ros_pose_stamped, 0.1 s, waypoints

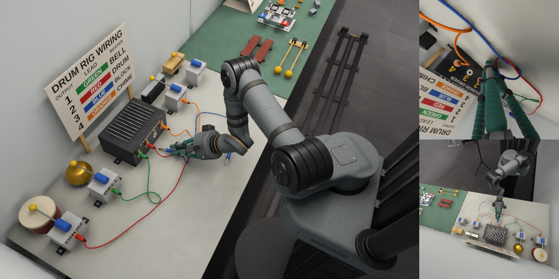R 570 -2 23, 77 7 -64, -63 -6 -77, 17. Base. Camera 223 520 980, 22 -53 -82, -89 -46 7
pose: {position: {x: 0.5701, y: -0.0016, z: 0.0231}, orientation: {x: -0.670, y: 0.608, z: -0.288, w: 0.313}}
gripper: {position: 0.0172}
base: {forward: 0.0000, left: 0.0000, turn_left: 0.000}

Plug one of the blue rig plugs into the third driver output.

pose: {position: {x: 0.5692, y: -0.0012, z: 0.0261}, orientation: {x: -0.670, y: 0.609, z: -0.287, w: 0.311}}
gripper: {position: 0.0343}
base: {forward: 0.0001, left: -0.0001, turn_left: 0.000}
